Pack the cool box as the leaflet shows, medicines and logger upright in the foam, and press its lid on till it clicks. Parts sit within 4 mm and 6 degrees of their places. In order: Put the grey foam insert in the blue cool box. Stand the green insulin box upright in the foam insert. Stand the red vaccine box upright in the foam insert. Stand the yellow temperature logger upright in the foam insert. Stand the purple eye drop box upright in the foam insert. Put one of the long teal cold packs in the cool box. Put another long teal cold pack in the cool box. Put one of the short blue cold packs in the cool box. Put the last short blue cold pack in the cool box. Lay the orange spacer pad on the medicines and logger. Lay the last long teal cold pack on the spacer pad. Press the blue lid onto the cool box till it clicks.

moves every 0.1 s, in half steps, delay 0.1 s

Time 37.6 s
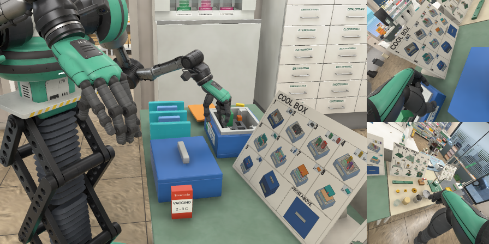C524 R474554374500600500581500441096t515488623i521606624m504606625r487607622l472604602e376540383 L533617515498600501410498543028t515483624i515424626m507456574r490460566l479461559e454595580

L458500390497542499500
L460502389498542501500
L460502389498544501500
L460502389497544499500
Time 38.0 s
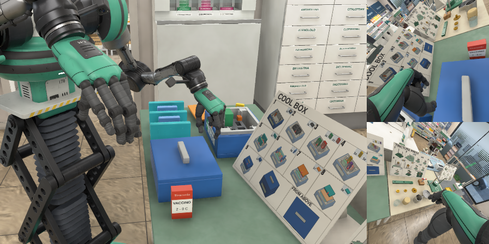C524 R474554374500600500581500441096t515488623i521606624m504606625r487607622l472604602e376540383 L525618491499600501427499569028t515483624i515424626m507456574r490460566l479461560e462596573

L459502387497542499500
L459502387498542501500
L457502388498542501500
L458502390496542500500
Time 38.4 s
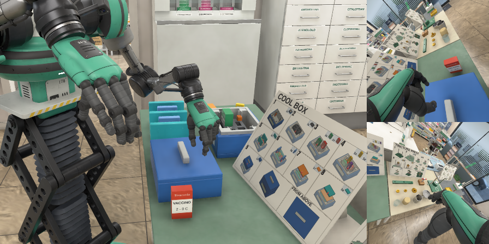C524 R474554374500600500581500441096t515488623i521606624m504606625r487607622l472604602e376540383 L516618468499600501452499588028t515483624i515424626m507456574r490460566l479461560e470597560

L458502390496542500500
L461502397497540499500
L472508420497530499500
L484514450498518501500
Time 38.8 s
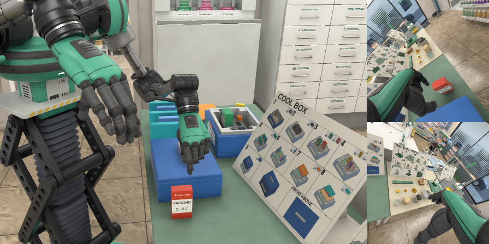C524 R474554374500600500581500441096t515488623i521606624m504606625r487607622l472604602e376540383 L507619446500600500481500598028t515483624i515424626m507456574r490460566l479461560e476596544

L492512477498508501500
L497504493498504501500
L499502498
hold
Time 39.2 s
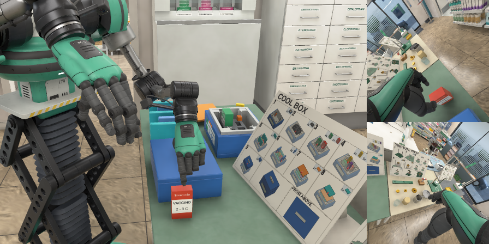C524 R474554374500600500581500441096t515488623i521606624m504606625r487607622l472604602e376540383 L505621439500600500490500599028t515483624i515424626m507456574r490460566l479461560e477595538

hold
hold
L498514501
L497528499
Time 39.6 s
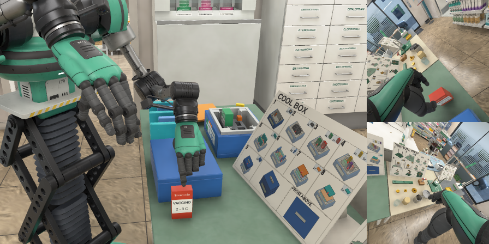C524 R474555374500600500581500441096t515488623i521606624m504606625r487607622l472604602e376540383 L505622438500600500490500599028t515483624i515424626m507456574r490460566l479461560e477595538

L497538499500498500500
L500538500
L500534500
L500526500t500497500i500504500
